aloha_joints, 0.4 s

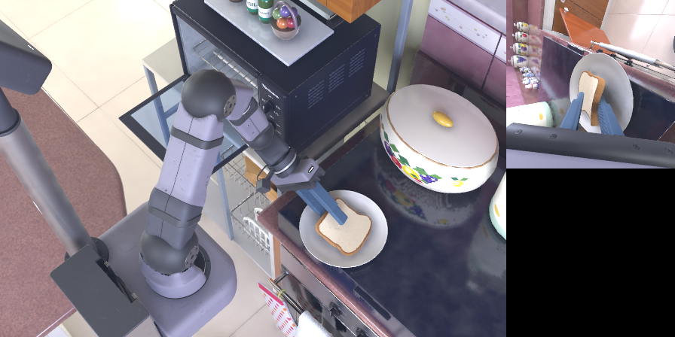R joints -17 32 128 -70 51 65, 418 -97 110, 18 -71 -68, -16 66 -73, 30. Torso joints 893. Camera -147 -548 1426, 33 43 -84, 74 -67 -5
[-0.305, 0.551, 2.237, -1.214, 0.897, 1.126, 0.24, 0.893]

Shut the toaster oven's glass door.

[-0.425, 0.501, 2.223, -1.053, 0.935, 1.063, 0.24, 0.893]
